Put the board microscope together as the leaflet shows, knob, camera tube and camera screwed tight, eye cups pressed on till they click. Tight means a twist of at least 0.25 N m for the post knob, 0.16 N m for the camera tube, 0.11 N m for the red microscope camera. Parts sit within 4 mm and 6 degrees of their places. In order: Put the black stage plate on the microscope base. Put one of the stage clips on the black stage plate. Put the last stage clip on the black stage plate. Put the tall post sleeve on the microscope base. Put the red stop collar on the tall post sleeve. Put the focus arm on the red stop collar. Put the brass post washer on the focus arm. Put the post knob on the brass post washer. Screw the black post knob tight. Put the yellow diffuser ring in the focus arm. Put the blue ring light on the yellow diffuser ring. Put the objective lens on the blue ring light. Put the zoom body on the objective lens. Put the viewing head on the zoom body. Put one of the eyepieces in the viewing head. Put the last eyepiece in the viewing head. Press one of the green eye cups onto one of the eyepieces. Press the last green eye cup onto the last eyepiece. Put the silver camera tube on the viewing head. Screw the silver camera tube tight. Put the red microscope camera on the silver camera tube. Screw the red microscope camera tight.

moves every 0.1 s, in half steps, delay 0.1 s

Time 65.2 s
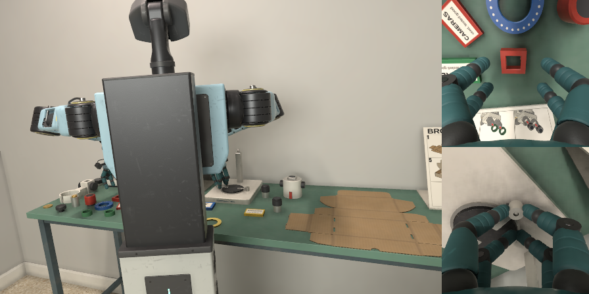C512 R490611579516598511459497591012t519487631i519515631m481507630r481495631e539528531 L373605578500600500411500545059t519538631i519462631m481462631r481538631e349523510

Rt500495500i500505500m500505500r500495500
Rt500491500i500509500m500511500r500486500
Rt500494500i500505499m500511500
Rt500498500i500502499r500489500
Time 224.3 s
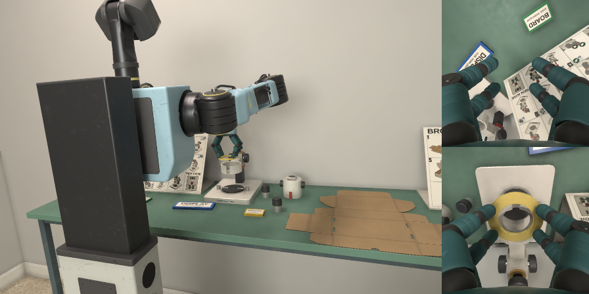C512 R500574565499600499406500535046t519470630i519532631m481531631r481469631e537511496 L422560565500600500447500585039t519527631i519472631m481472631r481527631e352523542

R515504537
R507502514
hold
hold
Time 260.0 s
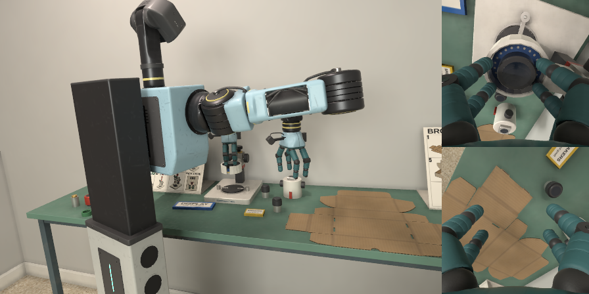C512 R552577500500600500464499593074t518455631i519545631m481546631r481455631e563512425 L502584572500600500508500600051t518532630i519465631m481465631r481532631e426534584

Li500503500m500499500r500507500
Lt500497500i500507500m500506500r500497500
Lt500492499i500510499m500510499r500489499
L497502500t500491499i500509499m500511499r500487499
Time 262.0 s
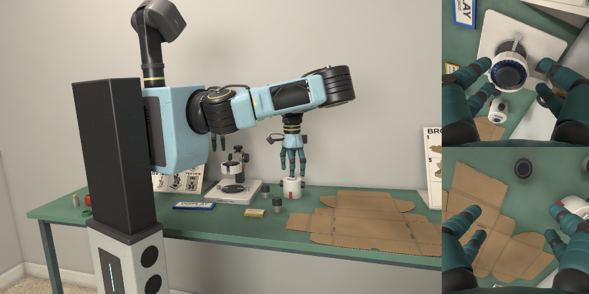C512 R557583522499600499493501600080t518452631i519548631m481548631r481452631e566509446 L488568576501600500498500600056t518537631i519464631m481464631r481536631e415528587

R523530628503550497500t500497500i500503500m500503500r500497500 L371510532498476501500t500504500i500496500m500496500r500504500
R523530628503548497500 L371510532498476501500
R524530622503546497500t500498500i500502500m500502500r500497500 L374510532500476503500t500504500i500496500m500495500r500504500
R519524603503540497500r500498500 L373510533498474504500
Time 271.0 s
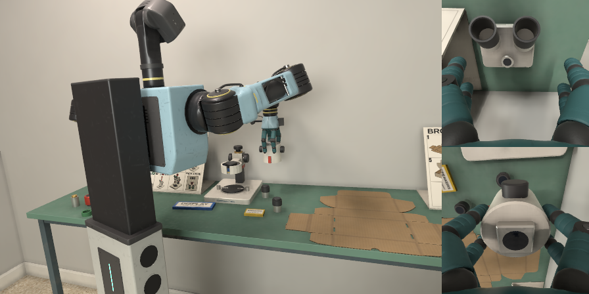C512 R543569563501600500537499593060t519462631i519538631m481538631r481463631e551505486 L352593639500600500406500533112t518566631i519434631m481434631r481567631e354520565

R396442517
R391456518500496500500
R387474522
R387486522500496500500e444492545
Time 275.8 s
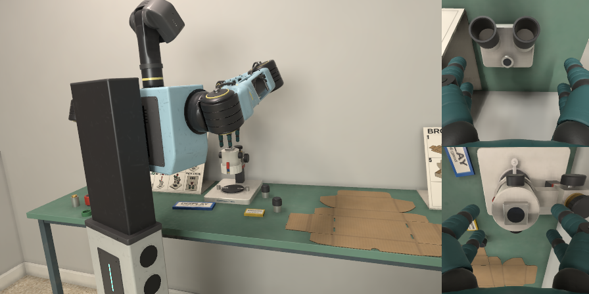C512 R502562572500600501534499594084t519450631i519550631m481551631r481450631e533500501 L351593639500600500406500533112t518566631i519434631m481434631r481567631e354520564

hold
hold
hold
R504478492i500499500m500499500
R511458481500498500500t500503500i500497500m500497500r500503500
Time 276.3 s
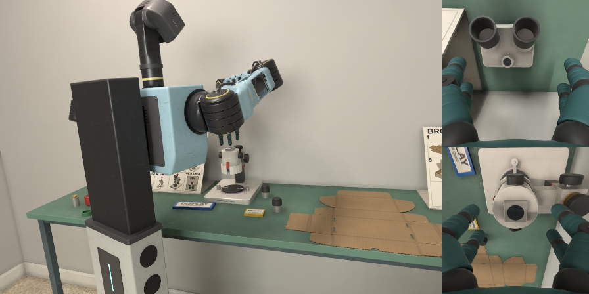C512 R502561572500600501534499594084t519450631i519550631m481551631r481450631e533500501 L351593639500600500406500533112t518566631i519434631m481434631r481567631e354520565

R530458458t500506501i500492501m500492501r500509501e530472468
R550476434499496498500t500505500i500496500m500496500r500505500e553474447
R567498415t500501500i500499500m500499500r500501500e572484429
R576512403498496501500t500507500i500490500m500490500r500510500e578494419
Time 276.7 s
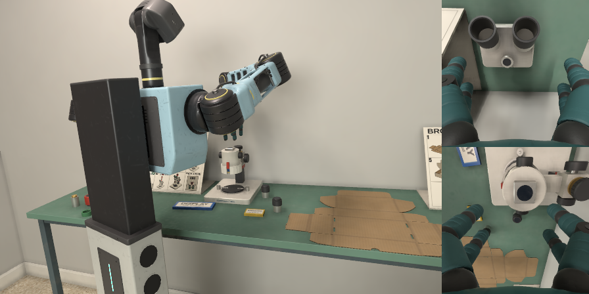C512 R508555564501600501532499595074t519455631i519545632m481545632r481456631e538496495 L351593639500600500406501533112t518566631i519434631m481434631r481567631e354520564

R576526400498496501500t500504500i500497500m500497500r500503500e575504414
R575540401498494501500t500505500i500496500m500496500r500504500e567512415
R570556408497494500500i500499500m500499500r500502500
R566568413t500507500i500489499m500489499r500512499
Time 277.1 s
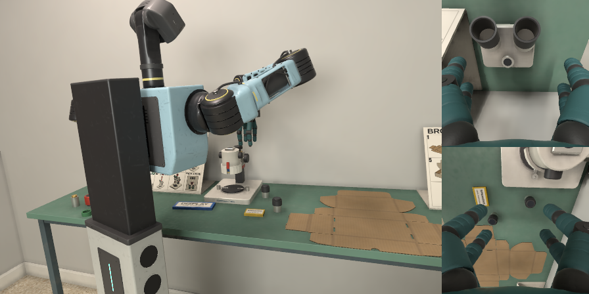C512 R521560548500600502529498596066t519459631i519541632m481541632r481460631e552495480 L352593639500600500406501533112t518566631i519434631m481434631r481567631e355520565

R563582418497496500500t500504500i500497500m500497500r500504500
R559588424497496500500t500505500i500496500m500496500r500505500
R556592426497494500500i500497500m500497500r500503500e529538441
R553592429t500509499i500486498m500486498r500514498e525538441
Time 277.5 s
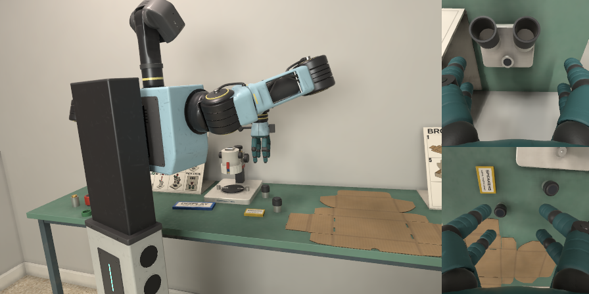C512 R532575534500600501527499596055t519465631i519536632m481536632r481466631e561502466 L352593639500600500406501533112t518566631i519434631m481434631r481567631e355520565

R547594434498496501500t500505500i500495500m500495500r500503500e520538448
R542594443500496500500t500506499i500492498m500492498r500509498e514536460
R529582459t500500501i500502500m500502500r500496500e508530481
R515566477t500499500e505526496
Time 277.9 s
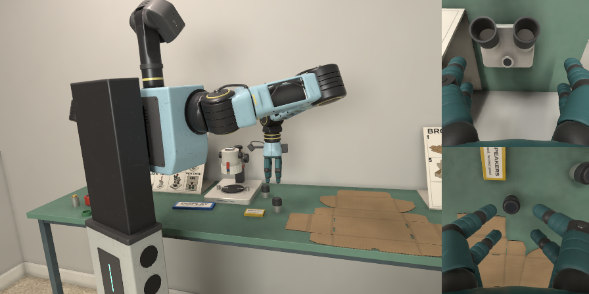C512 R541592523500600500524500597040t519471631i519527631m481528631r481474630e565508456 L351593639500600500406500533112t518566631i519434631m481434631r481567631e355520565

R505538491
hold
R500504497
hold
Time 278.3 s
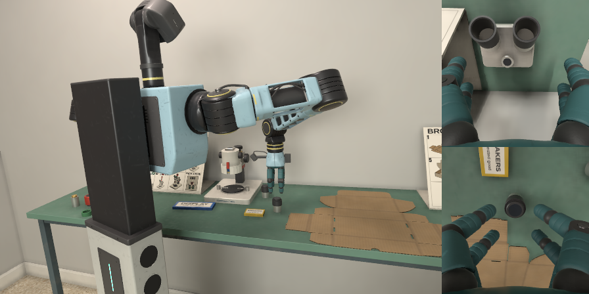C512 R542598522500600500523500597044t519470631i519530631m481530631r481470631e566512455 L351593639500600500406500533112t518566631i519434631m481434631r481567631e355520565

hold
R500498497 L508518491
L516538487
L517556486501498502500
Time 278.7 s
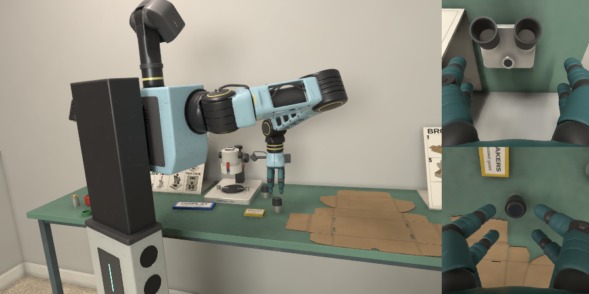C512 R542598521500600500524500597044t519470631i519530631m481530631r481470631e566512455 L352595639500600500406500533112t518566631i519434631m481434631r481567631e355520565

L517562489
L511566491
L505566493502500499500
L502558496
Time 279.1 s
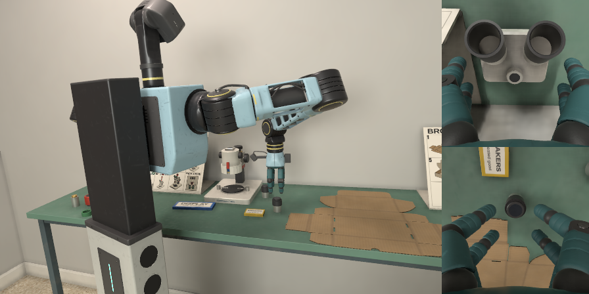C512 R542598521500600500524500597044t519470631i519530631m481530631r481470631e566512455 L355606637500600500405500532112t518566631i519434631m481434631r481566631e356522566

L499546496
L500526497
hold
hold
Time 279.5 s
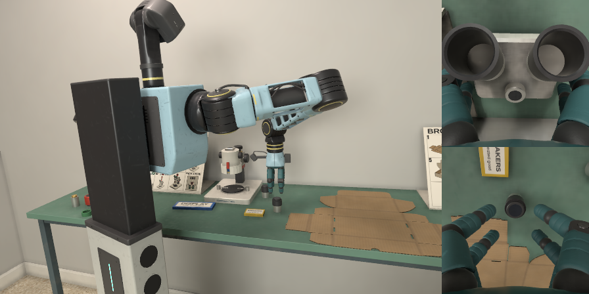C512 R542598521500600500524500597044t519470631i519530631m481530631r481470631e566512455 L355614637500600500405500532112t518566631i519434631m481434631r481566631e358525568

hold
L500498497t500495500i500505500m500505500r500494500
hold
Lt500495500m500505500
Lt500495500i500504500m500505500r500495500
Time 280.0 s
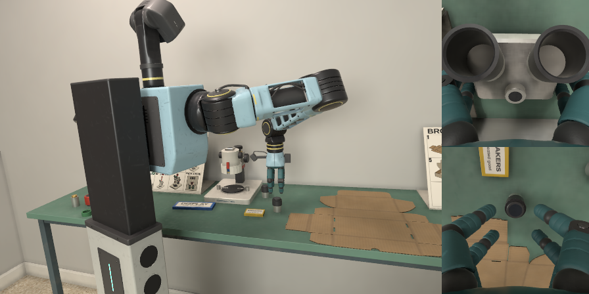C512 R542598521500600500524500597044t519470631i519530631m481530631r481470631e566512455 L355614637500600500405500532108t518562631i519438631m481438631r481562631e358525568

Lt500495500i500504500m500505500r500495500
Lt500495500i500504500m500505500r500495500
Lt500499500i500504500m500505500r500495500
Lt500501500i500504500m500499500r500500501
Lt500494501i500507502m500508502r500492502
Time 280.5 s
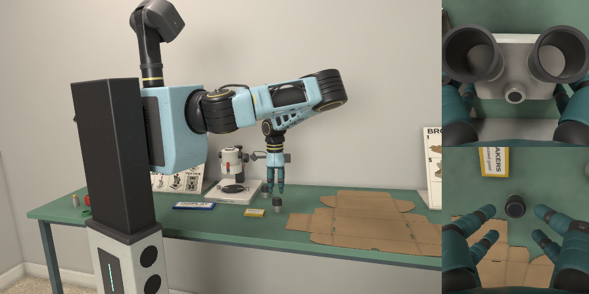C512 R542598521500600500524500597044t519470631i519530631m481530631r481470631e566512455 L355614637500600500405500532099t518558631i519442631m481442631r481557631e358525568

Lt500483502i500522503m500524503r500476502
Lt500472501i500537501m500539500r500460499
Lt500471500i500541499m500543498r500457497
hold
Li500541498
L500492497
L496480501
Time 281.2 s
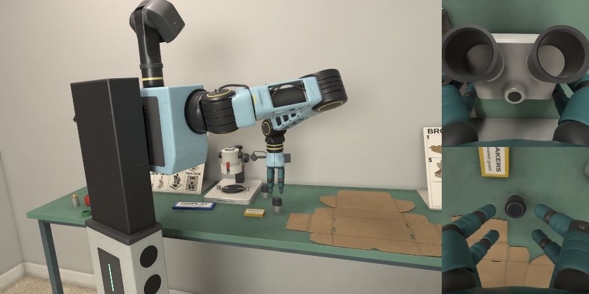C512 R542598521500600500524500597044t519470631i519530631m481530631r481470631e566512455 L355614637500600500405500532094t518554631i519444632m481444632r481554631e358525568

L491464502
L487450503
L487446503
L488448502
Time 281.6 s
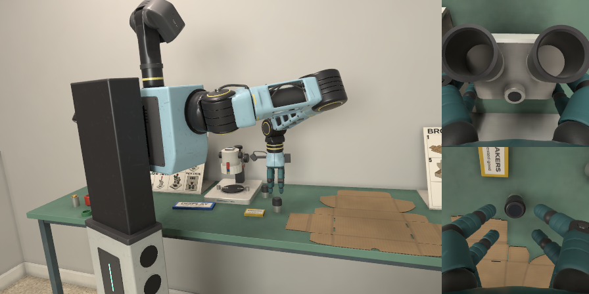C512 R542598522500600500524500597044t519470631i519530631m481530631r481470631e566512455 L353610638500600501405500532094t518554631i519444632m481444632r481554631e357523567

L493460503
L496474501
L499488498
hold
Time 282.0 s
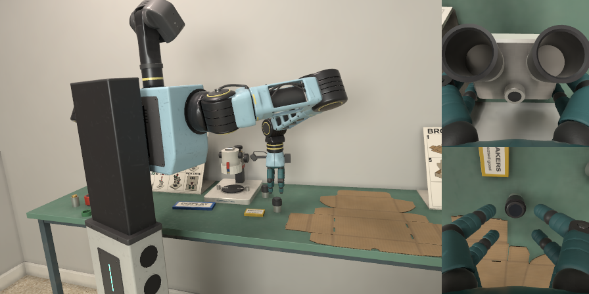C512 R542598521500600500524500597044t519470631i519530631m481530631r481470631e566512455 L352603639500600500405500532094t518554631i519444632m481444632r481554631e356522566

hold
L488484476
L475470453
L464452426e446464430
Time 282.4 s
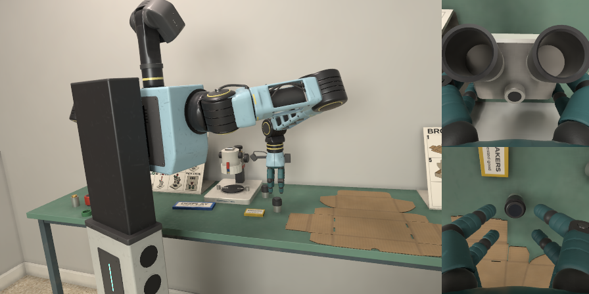C512 R542598522500600500524500597044t519470631i519530631m481530631r481470631e566512455 L351602637500600501405500532094t518554631i519444632m481444632r481554631e355521565

L466442410
L489436401
L519436402
L557440418
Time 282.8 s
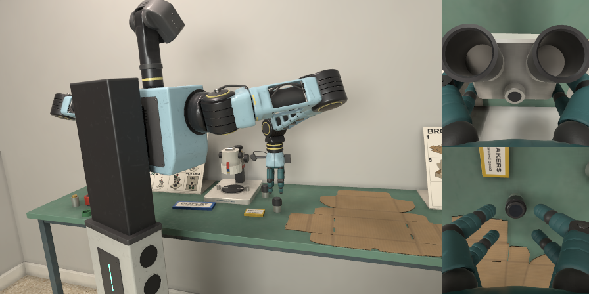C512 R541598521500600500524500597044t519470631i519530631m481530631r481470631e566512455 L346593622500600501405499532094t518554631i519444632m481444632r481554631e346514551

L585448434
L606456450
L614462459
L618466464
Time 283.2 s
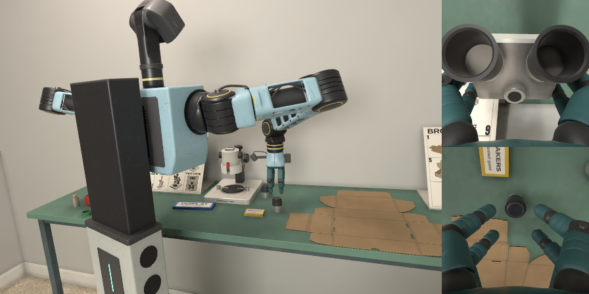C512 R542598521500600500524500597044t519470631i519530631m481530631r481470631e566512455 L361584611499600501405499532094t518554631i519444632m481444632r481554631e342507540

L617466467
L619466466e506512523
L619466466
L619466466499502498500
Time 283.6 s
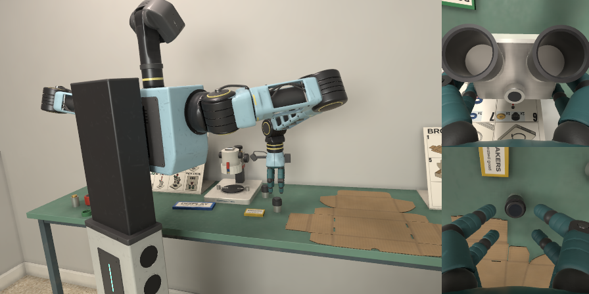C512 R542598521500600500524500597044t519470631i519530631m481530631r481470631e566512455 L382579606499600501405499532094t518554631i519444632m481444632r481554631e342507541

R500500497 L617466467
L617466467
L619468466
L619468466
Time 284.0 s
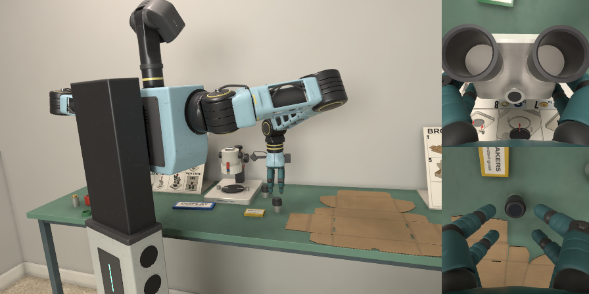C512 R542598522500600500524500597044t519470631i519530631m481530631r481470631e566512456 L402573601499600501405499532094t518554631i519444632m481444632r481554631e345510548

L618466464
L617466467
L616466465
L617468467
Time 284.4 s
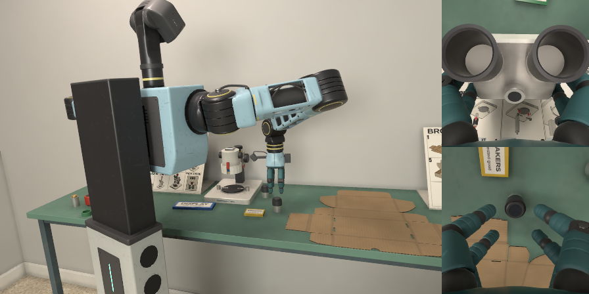C512 R542598522500600500524500597044t519470631i519530631m481530631r481470631e566512456 L423568595499600501405499533094t518554631i519444632m481444632r481554631e352516562

L616468465
L616466465e603534576
L616466465
L614466467
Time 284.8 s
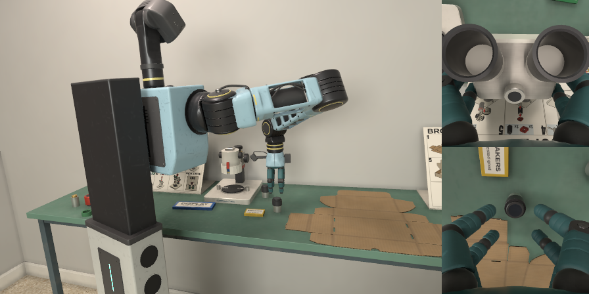C512 R542598522500600500524500597044t519470631i519530631m481530631r481470631e566512455 L444563590499600500405499532094t518554631i519444632m481444632r481554631e368524576

L614468467
L616468465500502497500e615492538
L616468465e615466528
Re500498503 L614466467e609446517
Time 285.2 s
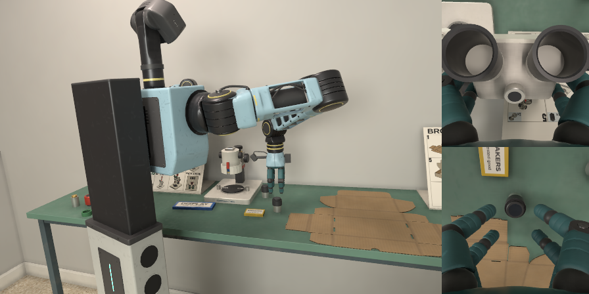C512 R542598522500600500524500597044t519470631i519530631m481530631r481470631e566512455 L465558584500600500406500533094t518554631i519444632m481444632r481554631e390526586

L613466465e612448508
L613466468e611444498
L613468468e609454489
L610476470
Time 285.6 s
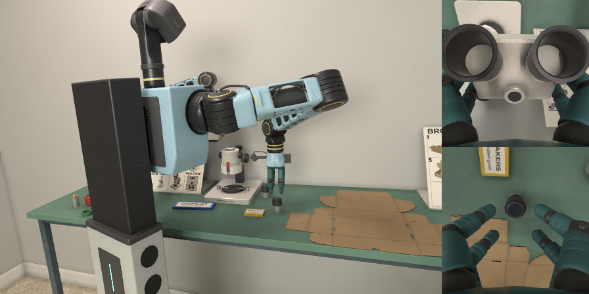C512 R542598521500600500524500597044t519470631i519530631m481530631r481470631e566512455 L486552579499600500406499533094t518554631i519444632m481444632r481554631e410517588

L598488472
L569512480
L537532488
L512530496
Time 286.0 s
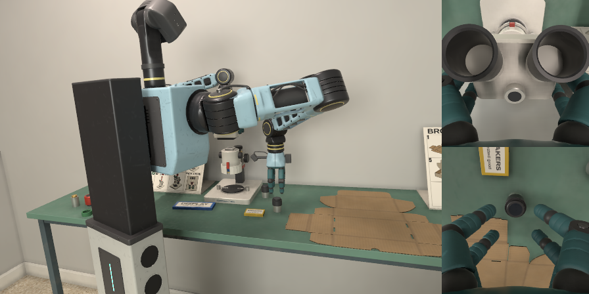C512 R542599521500600500524500597044t519470631i519530631m481530631r481470631e566512455 L502552574499600501406499533094t518554631i519444632m481444632r481554631e427513584

hold
L497502500
hold
hold
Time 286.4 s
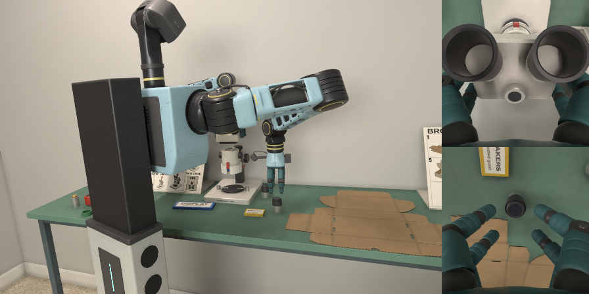C512 R542598521500600500524500597044t519470631i519530631m481530631r481470631e566512455 L503555574500600501406500533094t518554631i519444632m481444632r481554631e428515584

hold
hold
L493496501
hold
hold
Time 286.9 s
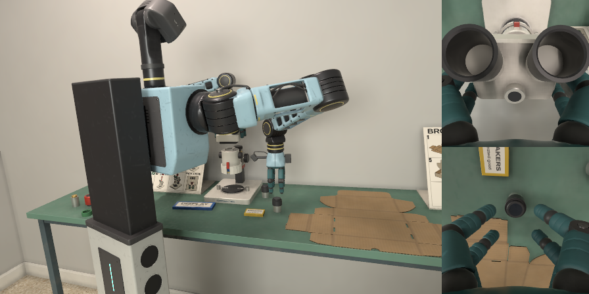C512 R542598521500600500524500597044t519470631i519530631m481530631r481470631e566512455 L503555574500600501406500533094t518554631i519444632m481444632r481554631e428515584

hold
hold
L499512498501500502500
L497526497
L497534497
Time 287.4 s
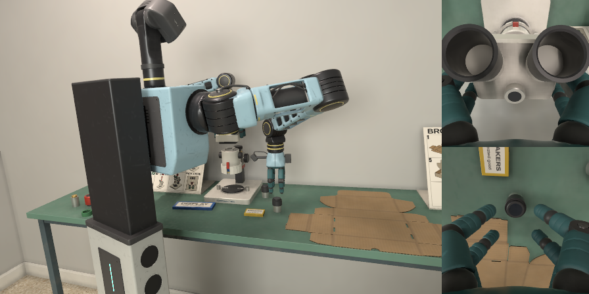C512 R542598521500600500524500597044t519470631i519530631m481530631r481470631e566512455 L503556574500600501406500533094t518554631i519444632m481444632r481554631e428515584

L496530498498500501500
L497524500
L497518500
L499510498
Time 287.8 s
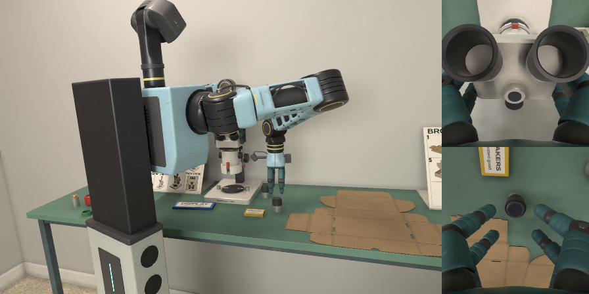C512 R542598521500600500524500597044t519470631i519530631m481530631r481470631e566512455 L503562574499600501406499533094t518554631i519444632m481444632r481554631e428518585

hold
hold
L496500498t500479501i500531501m500532500r500469500
Lt500493501i500510501m500511501r500490501
Lt500501500i500499500m500499500r500501500
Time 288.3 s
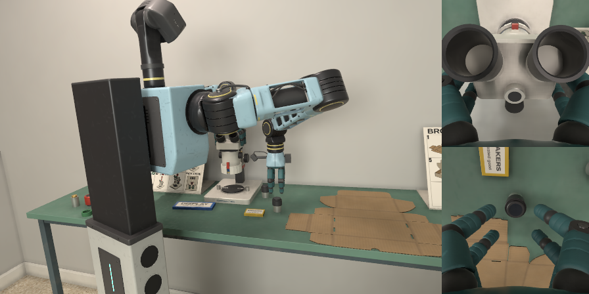C512 R542598521500600500524500597044t519470631i519530631m481530631r481470631e566512455 L503564574500600501406499533094t518554631i519444632m481444632r481554631e428519585

Lt500503500i500497500m500497500r500503500
Lt500505500i500496501m500496501r500505500
Lt500509501i500493501m500492501r500511500
L499500498t500510500i500493500m500493500r500509500
Lt500506500i500496500m500496500r500506500
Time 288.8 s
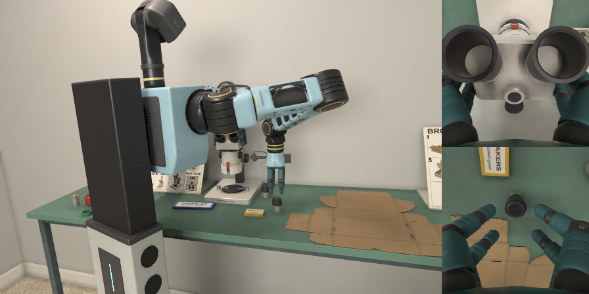C512 R542598521500600500524500597044t519470631i519530631m481530631r481470631e566512455 L503564574499600500406499533106t518560631i519438632m481438632r481560631e428519585

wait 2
Li500500499
hold
L497494500
L499476498
